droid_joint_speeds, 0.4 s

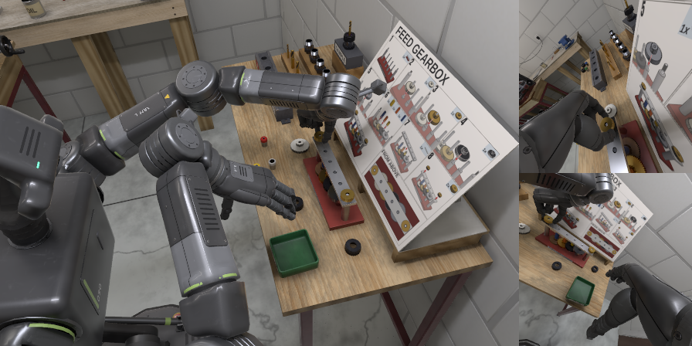R joints 118 14 -67 106 -103 112 -94, 437 10 210, 0 0 -100, 100 0 0, 96, tips 15 -12 123, 21 106 124, 4 106 125, -13 107 122, -28 104 102. L joints 118 18 -107 50 80 -116 124, 629 279 109, 0 0 -100, 21 -98 0, 12, tips 15 -29 124, 15 -67 125, 7 -45 63, -10 -43 56, -22 -42 51. Torso joints 179. Base. Camera 440 -418 782, 2 67 -74, 98 -14 -10

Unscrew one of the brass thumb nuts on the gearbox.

[0.00, 0.00, 0.00, 0.00, 0.00, 0.00, 0.00, 0.00, 0.000, 0.000, 0.000, 0.000, 0.000, 0.000, 0.000, 0.000, 0.000, 0.000, 0.000, 0.000, 0.000, 0.000, 0.000, 0.00, -0.01, -0.03, -0.02, 0.02, 0.01, 0.00, 0.85, -0.001, 0.027, 0.005, -0.004, -0.031, 0.008, 0.000, 0.000, 0.000, 0.000, 0.000, 0.000, 0.000, 0.000, 0.000, 0.000, 0.000, 0.000, 0.000]
